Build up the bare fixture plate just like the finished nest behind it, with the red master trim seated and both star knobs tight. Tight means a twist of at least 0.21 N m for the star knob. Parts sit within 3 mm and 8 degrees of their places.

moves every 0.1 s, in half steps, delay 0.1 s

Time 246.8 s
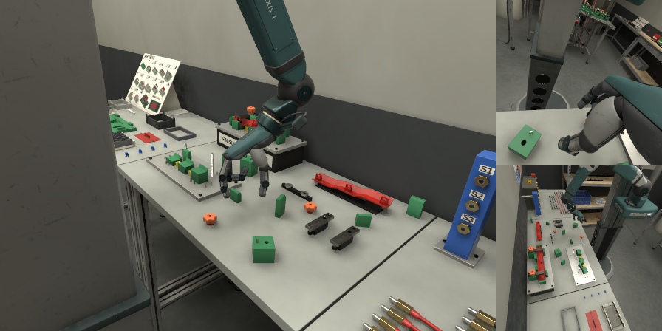C524 R501581395506597476400505497039t515509624i515584625m506544574e479457392

B468500495
B482500498
hold
hold
hold
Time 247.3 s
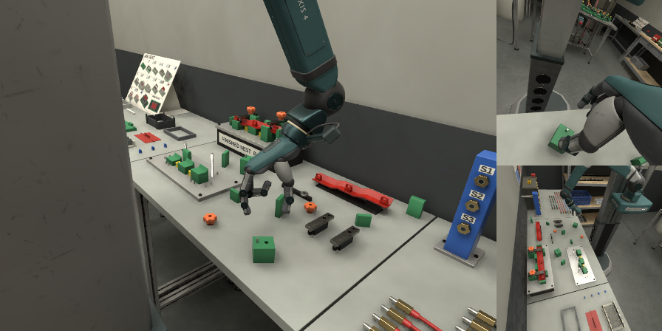C524 R507581385506597476400505498039t515509624i515584625m506544574e484457384

hold
hold
R499514503
R500530507
R501544509
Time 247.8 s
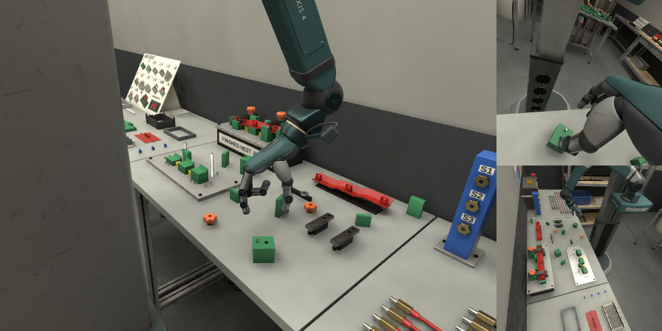C524 R507582385506597476400505497039t515509624i515584625m506544574e485459385

R502552508500498500500
R500548504
R499538503
R500526500
R500520500
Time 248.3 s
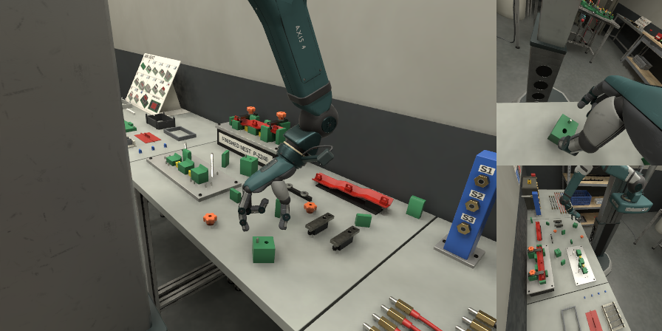C524 R507594387506597475400505496039t515509624i515584625m506544574e488468387

R502514499
R500510500
hold
hold
hold
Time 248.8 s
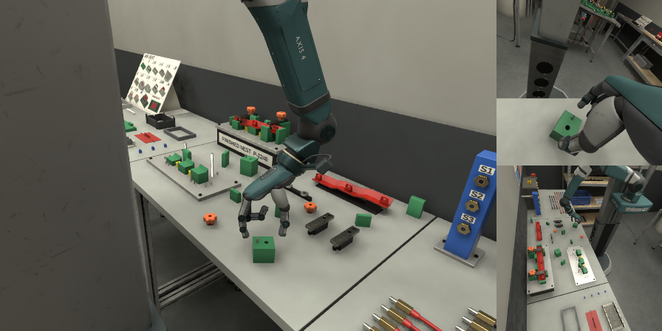C524 R507596387506597476400505496039t515509624i515584625m506544574e488470387

R500502500
R500506500500502500500
R500510500
R500512500
R500512500
R500512500
